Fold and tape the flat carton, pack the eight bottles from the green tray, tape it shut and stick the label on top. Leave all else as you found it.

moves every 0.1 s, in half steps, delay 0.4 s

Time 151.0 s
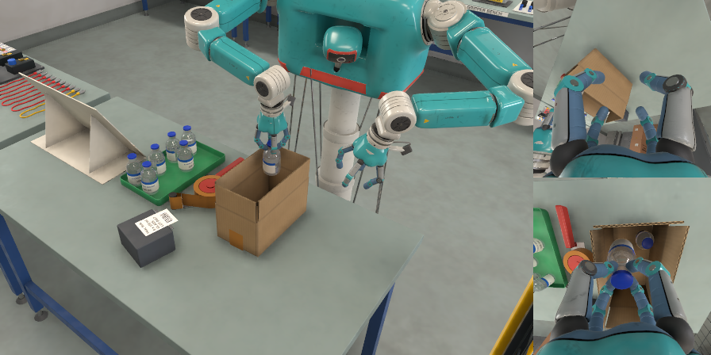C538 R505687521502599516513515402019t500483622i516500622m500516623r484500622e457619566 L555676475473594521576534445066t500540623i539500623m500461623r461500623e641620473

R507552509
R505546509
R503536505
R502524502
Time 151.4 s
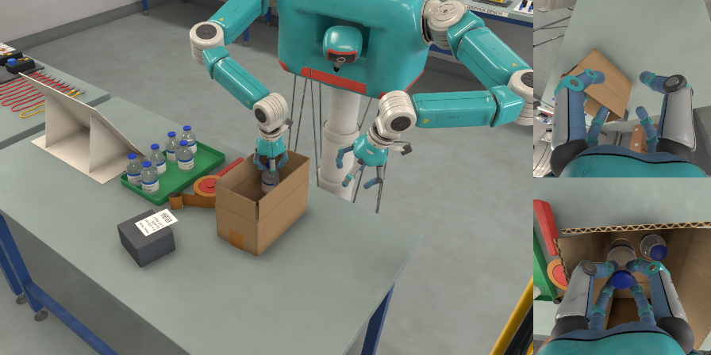C538 R504706522502599516513515402019t500483622i516500622m500516623r484500622e460630567 L555676475473594521576534445066t500540623i539500623m500461623r461500623e641620473

R502510502
hold
hold
hold
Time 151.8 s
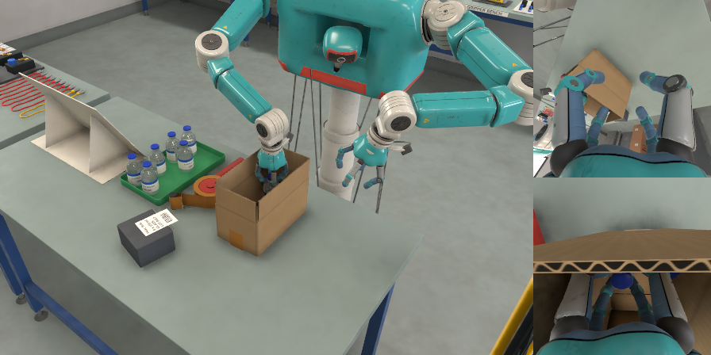C538 R506716523502599516513515402019t500483622i516500622m500516623r484500622e463636567 L555676475473594521576534445066t500540623i539500623m500461623r461500623e641620473

Rt500517490i475500485m500474484r524500485
R500500502t500501500i499500500m500499500r501500500
Rt500499500i501500500m500501500r499500500
R502498500t500498500i502500500m500502500r498500500
R502498500t500497499i503500499m500503499r497500499
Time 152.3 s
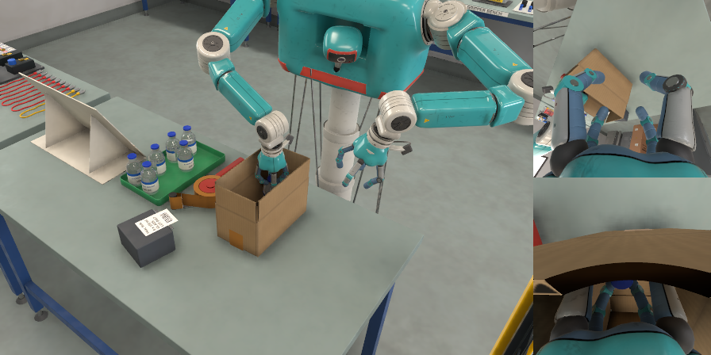C538 R506718523502599515513515402019t500483622i516500622m500516623r484500622e463637568 L555676475473594521576534445066t500540623i539500623m500461623r461500623e641620473

R502492500t500493500i508500500m500510500r493500500
R500470498t500482500i517500500m500518500r484500500
R499440494t500478500i519500501m500519500r481500501
R501408494t500480498i514500500
R503382494t500494500i507500500r492500500e477432491
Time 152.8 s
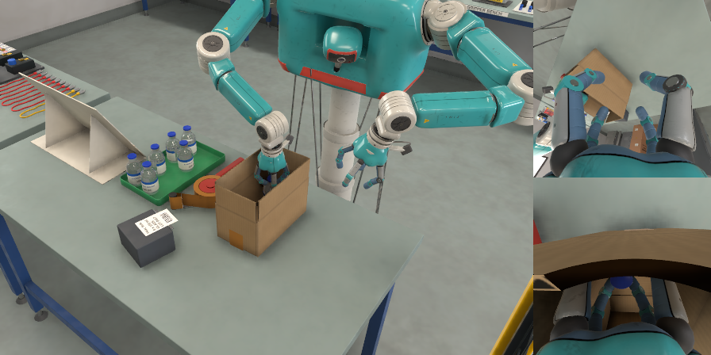C538 R506718523502599516513515402027t500479623i520500623m500519623r480500622e463637567 L555676475473594521576534445066t500540623i539500623m500461623r461500623e641620473

R502372498t500502500e477424493
R495376503t500505501
R471406522500502500500
R443444546498500500500t500502500
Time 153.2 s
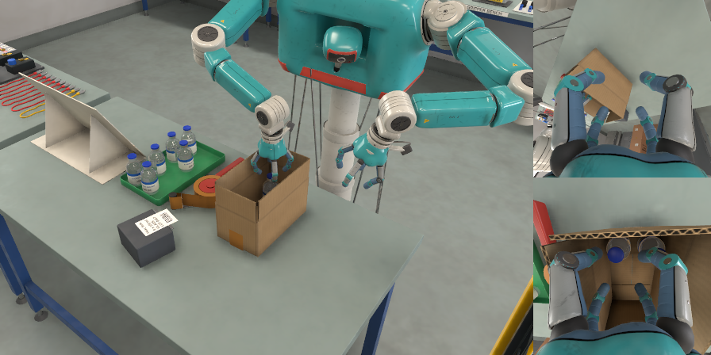C538 R506706522502599515513515402066t500457623i537500623m500537623r463500623e460630567 L555676475473594521576534445066t500540623i539500623m500461623r461500623e641620473

R416476567496500501500t500501500
R400496577494500501500
R394506580494500501500e424486608
R394510580494500501500e435484614
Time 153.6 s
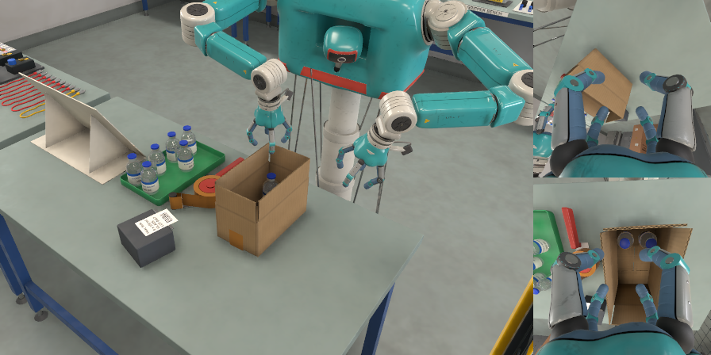C538 R501680525502599515512514402066t500460623i539500623m500539623r460500623e454616568 L555676475473594521576534445066t500540623i539500623m500461623r461500623e641620473

R396514578494500501500e447484618
R392518578494500501500
R392522576494500501500
R395528574494500501500
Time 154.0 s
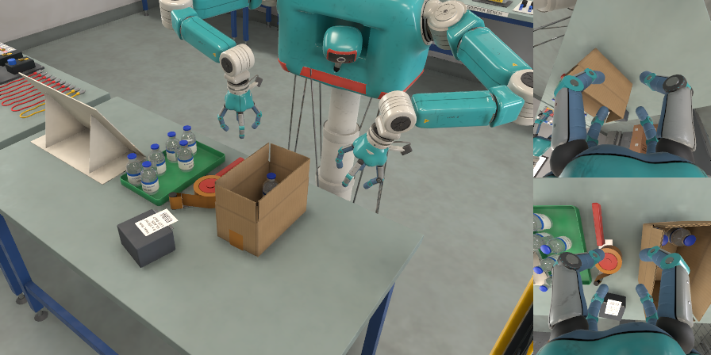C538 R480680541501600510513509401066t500460623i539500623m500540623r460500623e437612588 L555676475473594521576534445066t500540623i539500623m500461623r461500623e641620473

R403540569496498501500
R410552562496498501500
R422560554496500501500
R433562547496500501500
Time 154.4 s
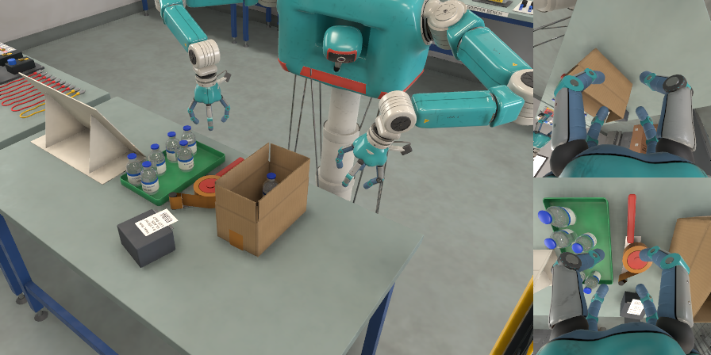C538 R456685557501600504512504401066t500460623i539500623m500540623r460500623e427609615 L555676475473594521576534445066t500540623i539500623m500461623r461500623e641620473

R457544530
R482518514
R497502504
hold
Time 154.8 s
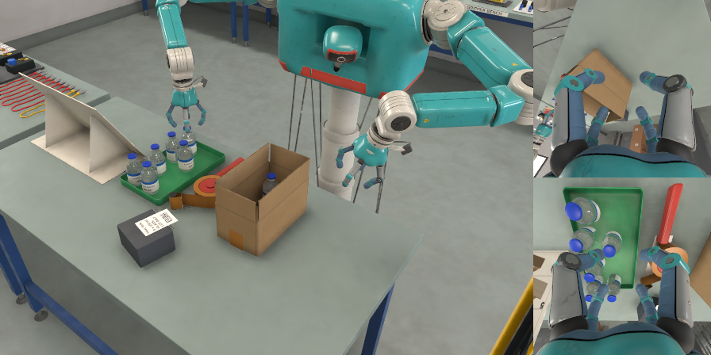C538 R437697570500600501513501401066t500460623i539500623m500540623r460500623e427610632 L555675475473594521576534445066t500540623i539500623m500461623r461500623e641620473

R500498500
hold
R502502500t500504500i496500500m500496500r504500500
R502526502t500505500i495500500m500495500r505500500e499508490
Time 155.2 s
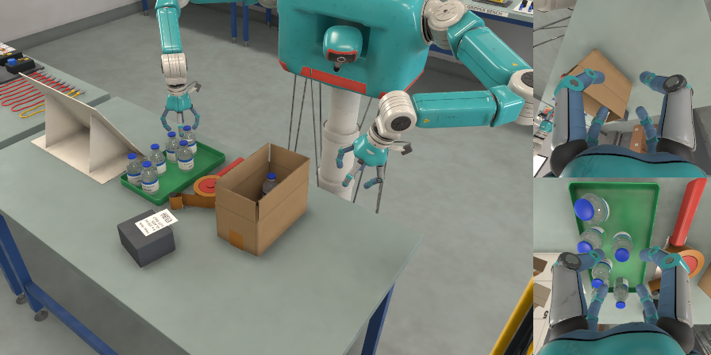C538 R433702573500600500513500401066t500460623i539500623m500540623r460500623e427612635 L555676475473594521576534445066t500540623i539500623m500461623r461500623e641620473

R501552504t500505500i495500500m500495500r505500500e500524484
R502558502t500505500i495500500m500495500r505500500
R502554502t500505500i495500500m500495500r505500500
R502540502t500505500i495500500m500495500r505500500
R502528502t500505500i495500500m500495500r505500500
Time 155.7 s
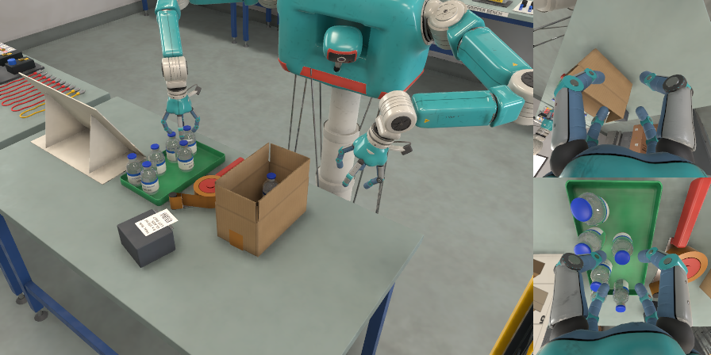C538 R433706573500600500513500401059t500464623i536500623m500536623r463500623e427612634 L555676475473594521576534445066t500540623i539500623m500461623r461500623e641620473

R502518500t500505500i495500500m500495500r505500500
R500510502t500505500i495500500m500495500r505500500
Rt500505500i495500500m500495500r505500500
Rt500505500i495500500m500495500r505500500
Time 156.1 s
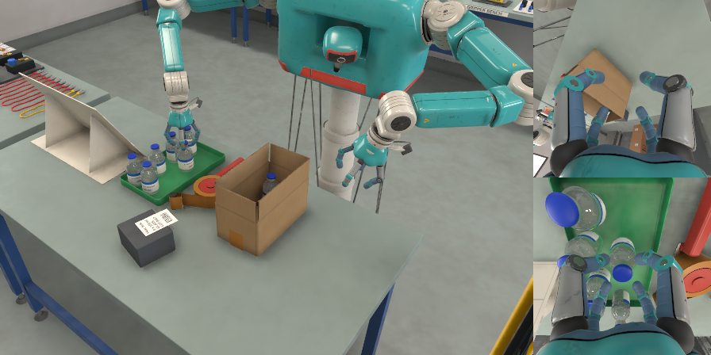C538 R433717573500600501513500401047t500470623i530500623m500531623r469500623e427619631 L555675475473594521576534445066t500540623i539500623m500461623r461500623e641620473

R502498500t500505500i495500500m500495500r505500500
Rt500505500i495500500m500495500r505500500
Rt500505500i495500500m500495500r505500500
Rt500505500i495500500m500495500r505500500
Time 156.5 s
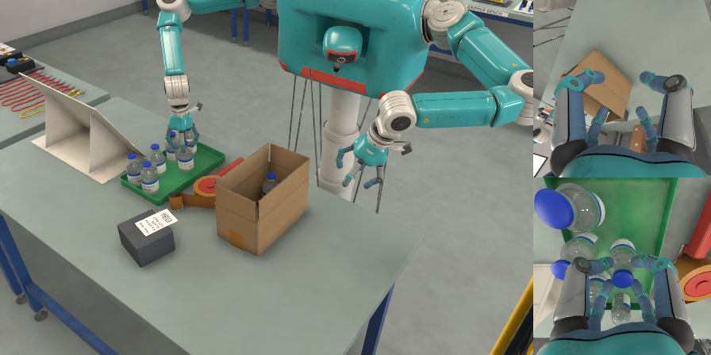C538 R433719573500600501513501401035t500476623i525500623m500525623r475500623e428621630 L555676475473594521576534445066t500540623i539500623m500461623r461500623e641620473

Rt500499500i494500500m500495500r505500500
Ri499500500m500499500r505500500
Rt500509496i489500495m500489495r510500495
Rt500523488i471500481m500472482r528500482
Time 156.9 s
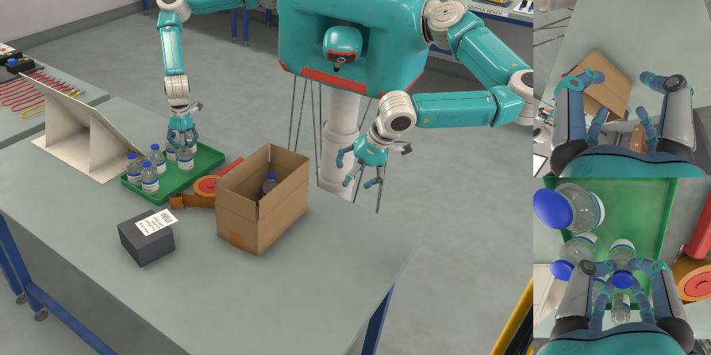C538 R433719573500600501513501401024t500482623i520500623m500520623r480500623e428622630 L555676475473594521576534445066t500540623i539500623m500461623r461500623e641620473

Rt500531478i459500464m500460465r539500465
Rt500532475i458500460m500458461r541500461
R502492502t500531476i459500461m500459462r540500462
R502464502r540500463
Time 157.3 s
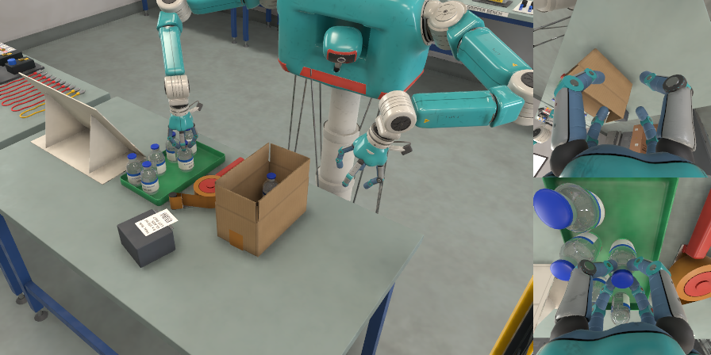C538 R433719573500600500513500401023t500482623i519500624m500518624r482500624e428621630 L555676475473594521576534445066t500540623i539500623m500461623r461500623e641620473

R500428500i459500462
R500392500
R502368498
R507364495
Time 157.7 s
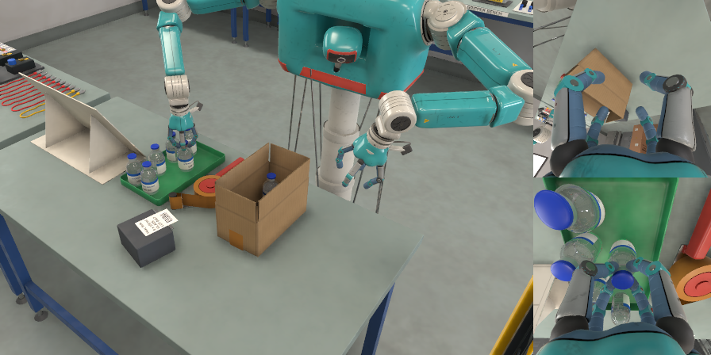C538 R433718573500600501513501401019t500484622i517500623m500517622r484500622e428621630 L555676475473594521576534445066t500540623i539500623m500461623r461500623e641620473

R514370488
R537388465498500498500e502452488
R563406442
R581424429498500498500
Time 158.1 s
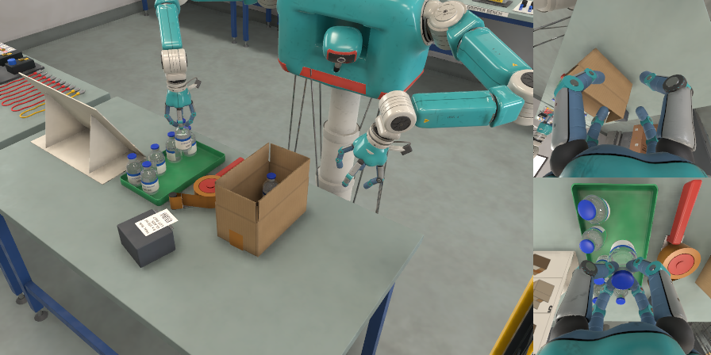C538 R433698573500600500513500401019t500484622i517500623m500517622r484500622e427609636 L555676475473594521576534445066t500540623i539500623m500461623r461500623e641620473

R586440421
R593456414498500498500
R597470411499500496500
R599480411499500496500
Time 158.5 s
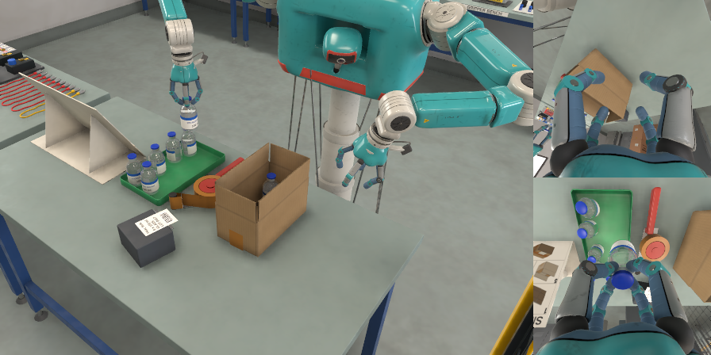C538 R443672564501600499513499401019t500484622i517500623m500517622r484500622e427599634 L555676475473594521576534445066t500540623i539500623m500461623r461500623e641621473

R599486411496500497500e533508383
R597490411496500497500t500531476i459501462r540501464e542506385 Le500504502
R597496413e554508388
R597502415498500498500e561512397
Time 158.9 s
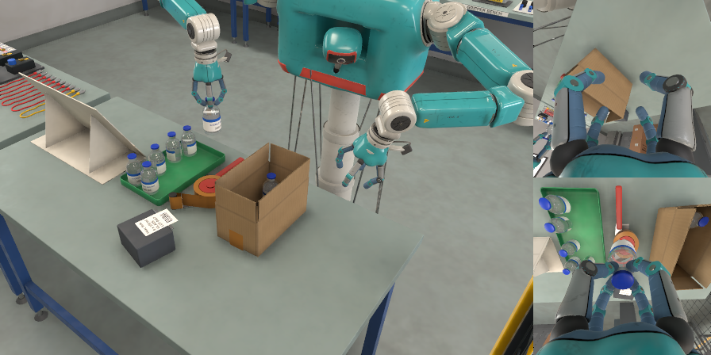C538 R463664545503600498513498401019t500484622i517500623m500517622r484500622e428600612 L555675475473594521576534445066t500540623i539500623m500461623r461500623e641620473

R595502416496500497500
R590504420496500497500
R578504430496500497500i459501462r539501464
R553500453i459501462r539501464
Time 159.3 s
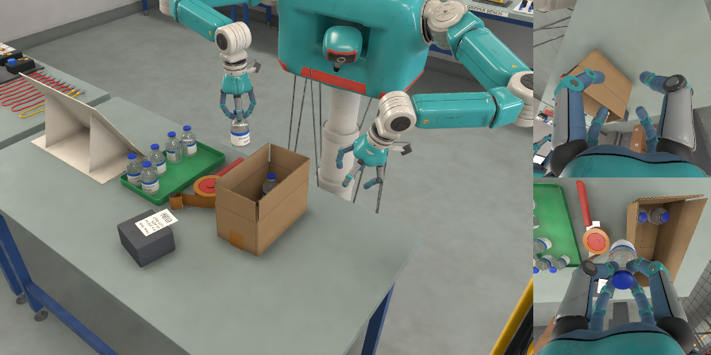C538 R485664525504600497513497401019t500484622i517500623m500517622r484500622e437602587 L555676475473594521576534445066t500540623i539500623m500461623r461500623e641621473

R523498481i459501462r539501464
R506496497i459501462r539501464
Ri459501462r539501464
Ri459501462r539502464
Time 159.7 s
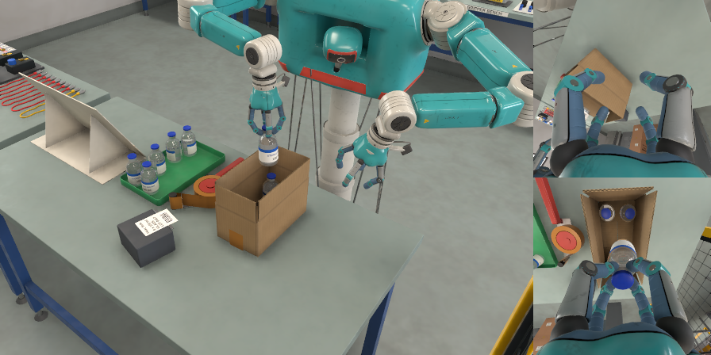C538 R501665509506600496513495401019t500484622i517500623m500517622r484500622e453605568 L555676475473594521576534445066t500540623i539500623m500461623r461500623e641621473

Ri459502462r539502464
Rt500531475i459502462r539502464
Ri459502462r539502464
R499496504i459502462r539502464
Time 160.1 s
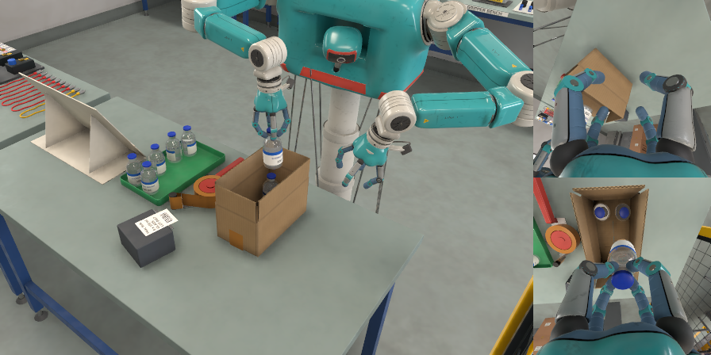C538 R504665506506600495513494401019t500484622i517500623m500517622r484500622e456606565 L555675475473594521576534445066t500540623i539500623m500461623r461500623e641621473

Ri459502462r539502464
Ri459502462r539502464
Ri459502462r539502464
Ri459502462r539502464
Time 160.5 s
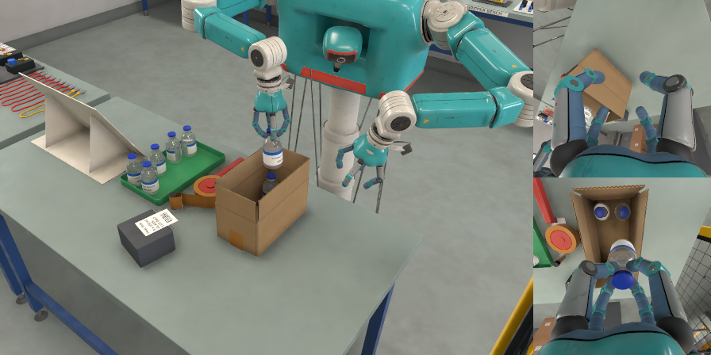C538 R504665506506600495513494401019t500485622i517500623m500517622r484500622e456606565 L555676475473594521576534445066t500540623i539500623m500461623r461500623e641621473

Ri459502462r539502464
R500516502i459502462r539502464
R498550500i459502462r539502464
R498578500i459502462r539502464
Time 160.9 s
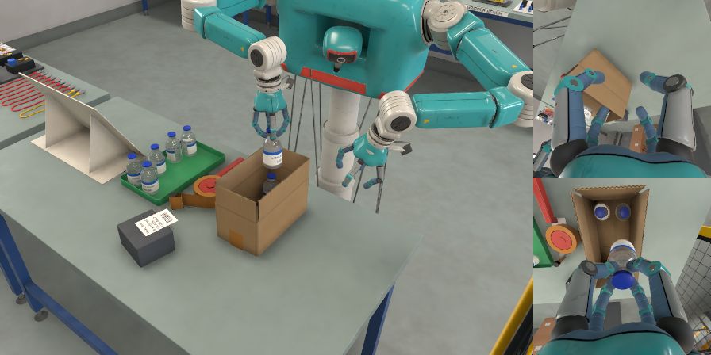C538 R504665507506600495513494401019t500485622i517500623m500517622r484500622e455606566 L555676475473594521576534445066t500540623i539500623m500461623r461500623e641621473

R502588498i459502462r539502464e510548497
R506590499i459502462r539502464e517548494
R506590499i459502462r539502464e519552497
R506588501i459502462r539502464e518552499
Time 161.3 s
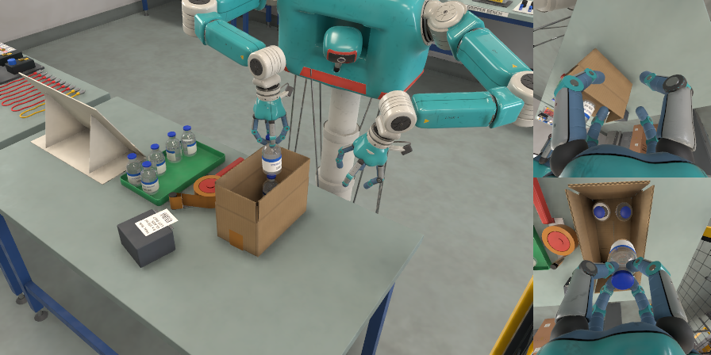C538 R504673506506600495513494401019t500485622i517500623m500517622r484500622e456609565 L555676475473594521576534445066t500540623i539500623m500461623r461500623e641621473

R504586503i459502462r539502464e520550499
R505574505i459502462r539503465
R513564508i459502462r539503465
R519556511i459502462r539503465
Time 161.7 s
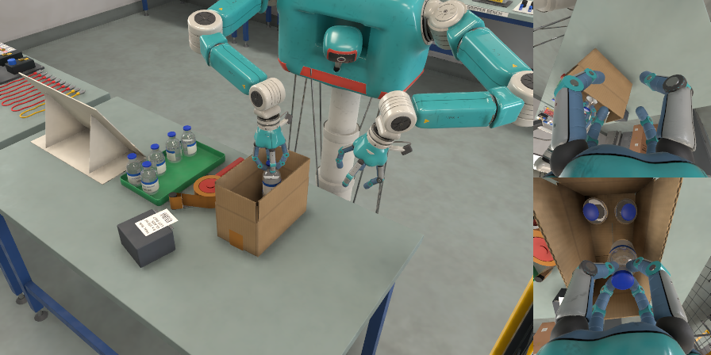C538 R504691506506600495513495401019t500485622i517500623m500517622r484500622e459620565 L555676475473594521576534445066t500540623i539500623m500461623r461500623e641621473

R517548508i459503462r539503465
R511540508i459503462r539503465
R506528503i459503462r539503465
R502516502i459503463m500459462r539503465
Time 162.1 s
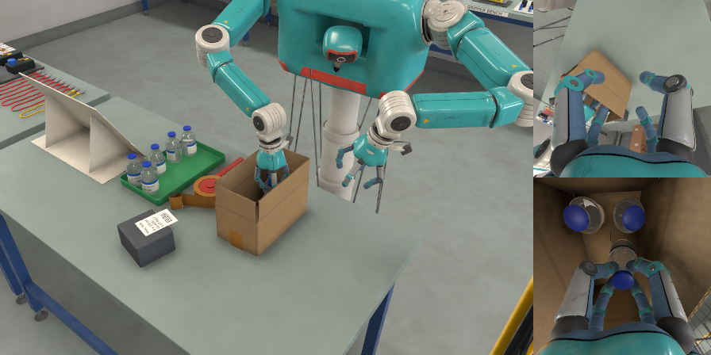C538 R506710506506600495513494401019t500485622i517500623m500517622r484500622e463630565 L555676475473594521576534445066t500540623i539500623m500461623r461500623e641621473

R500504502i459503463r539503465
Ri459503462r539503465
Ri459503462r539503465
Ri459503462r539503465
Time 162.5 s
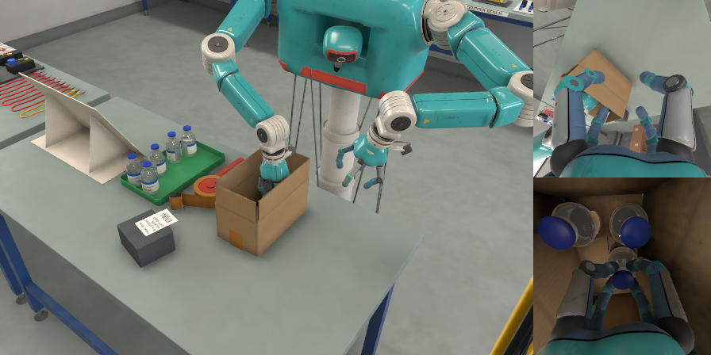C538 R508719507506600495513494401019t500485622i517500623m500517622r484500622e467636565 L555676475473594521576534445066t500540623i539500623m500461623r461500623e641621473

Rt500517490i475502485m500474485r524502486
Rt500499500i499500500m500499500r501500500
Rt500499500i501500500m500501500r499500500
R500496502t500498500i502500500m500502500r498500500
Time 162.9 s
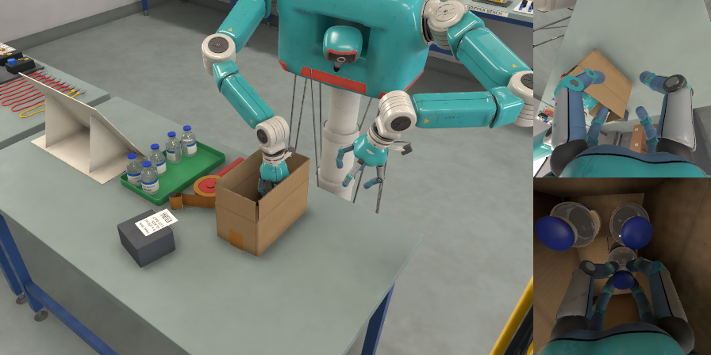C538 R508719507506600495513494401019t500485622i517500623m500517622r484500622e467637565 L555676475473594521576534445066t500540623i539500623m500461623r461500623e641621473

R500496502t500497499i502500499m500503499r497500499
Rt500492500i508500500m500507500r492500500
R500480502t500484501i517500500m500516500r483500500
R499456504t500482501i518500500m500521500r481500501
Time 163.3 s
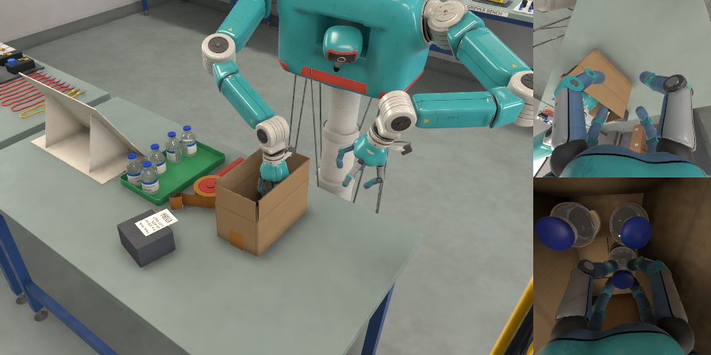C538 R508719507506600495513494401024t500482623i519500623m500519623r482500623e467637565 L555676475473594521576534445066t500540623i539500623m500461623r461500623e641621473

R496426501m500518499e474454496
R492396497m500508500e468436496
R489378494m500501500e468428498
R488372496t500499500e472428500
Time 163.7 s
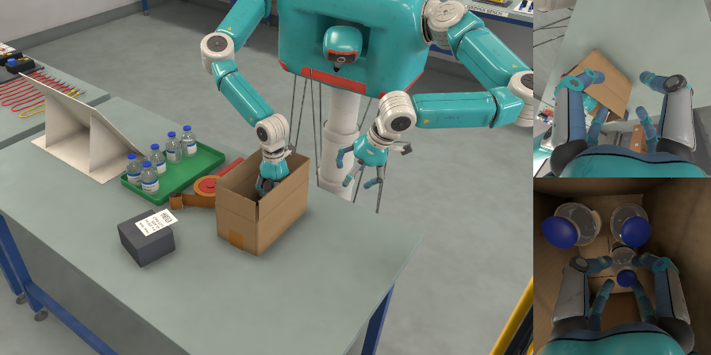C538 R508716507506600495513494401046t500470623i530500623m500530623r471500623e467636565 L555676475473594521576534445066t500540623i539500623m500461623r461500623e641621473

R480390513m500498500e466438511
R464422539
R446454567502500500500
R433480591
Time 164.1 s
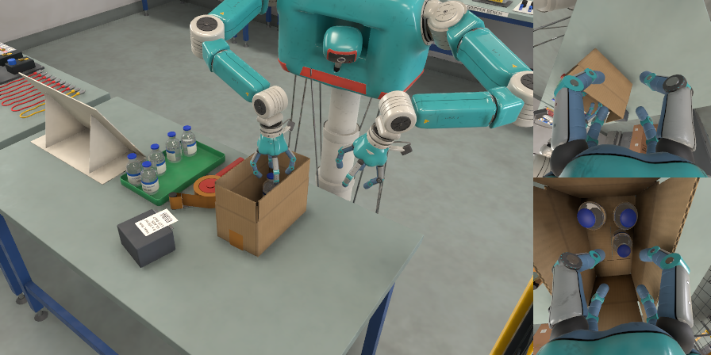C538 R506694507506600495513494401067t500461623i539500623m500541623r461500623e460623565 L555676475473594521576534445066t500540623i539500623m500461623r461500623e641621473

R427498603502500502500
R424502606504500503500e432480595
R422504606504500503500
R421504602502500502500
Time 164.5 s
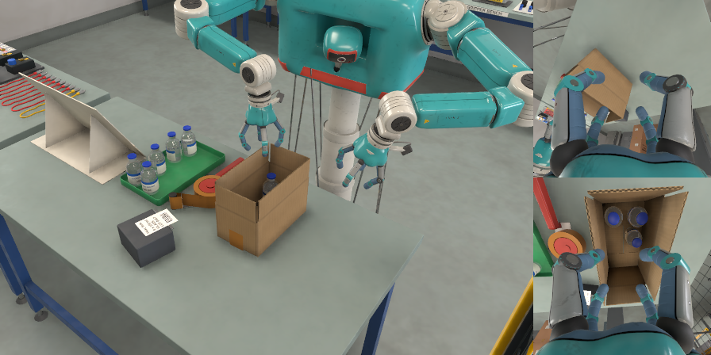C538 R498680515506600495513494401066t500461623i540500623m500540623r461500623e449613572 L555676475473594521576534445066t500540623i539500623m500461623r461500623e641621473

R417508599502500502500
R414512597504500503500
R412514593
R410514592502498502500
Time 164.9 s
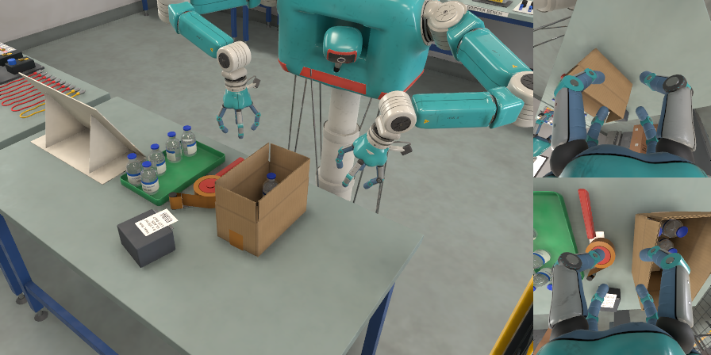C538 R482680537504600496513496401066t500461623i540500623m500540623r461500623e434609593 L555676475473594521576534445066t500540623i539500623m500461623r461500623e641621473

R412518591502500502500
R416526591502500502500e507478592
R425534590502500502500e511478578
R433544590502500502500e514488573
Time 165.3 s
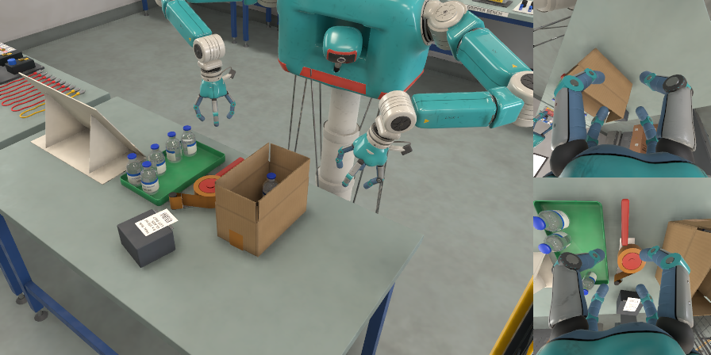C538 R463683558503600498513497401066t500461623i540500623m500540623r461500623e427606619 L555675475473594521576534445066t500540623i539500623m500461623r461500623e641621473

R443554587502500502500e514498561
R450556580502500502500
R461542563
R479524535
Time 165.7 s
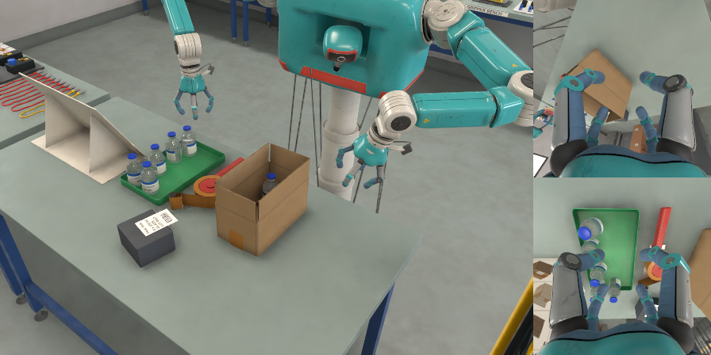C538 R443690580502600499514499401066t500461623i540500623m500540623r461500623e428601641 L555675475473594521576534445066t500540623i539500623m500461623r461500623e641621473

R492508513
hold
hold
hold
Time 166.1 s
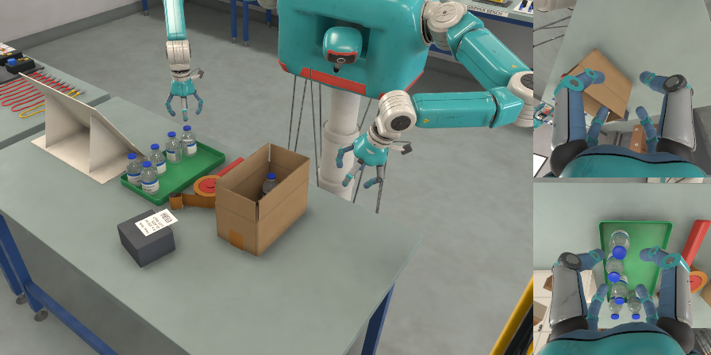C538 R433701596501600500514500401066t500461623i540500623m500540623r461500623e430601651 L555675476473594521576534445066t500540623i539500623m500461623r461500623e641621473

hold
hold
R502498498
hold
R502498500
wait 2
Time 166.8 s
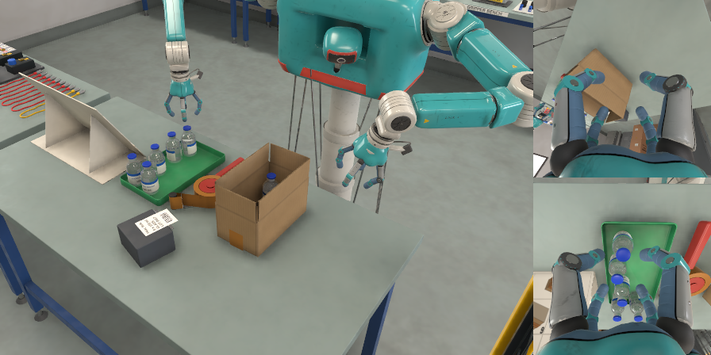C538 R432702596500600500514500401066t500461623i540500623m500540623r461500623e431601652 L555676475473594521576534445066t500540623i539500623m500461623r461500623e641621473

R504526501t500505500i495500500m500495500r505500500
R504554501
R502560500t500505500i495500500m500495500r505500500
R500552500t500505500i495500500m500495500r505500500
R502540502500500502500t500505500i495500500m500495500r505500500
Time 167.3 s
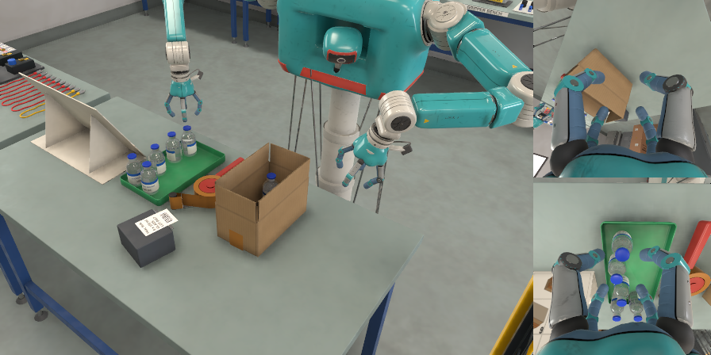C538 R433702596500600500514500401066t500461623i540500623m500540623r461500623e431601652 L555676475473594521576534445066t500540623i539500623m500461623r461500623e641621473

R502528502t500505500i495500500m500495500r506500500
R502518502t500505500i495500500m500495500r506500500
R500510500t500505500i495500500m500495500r506500500
Rt500505500i495500500m500495500r506500500
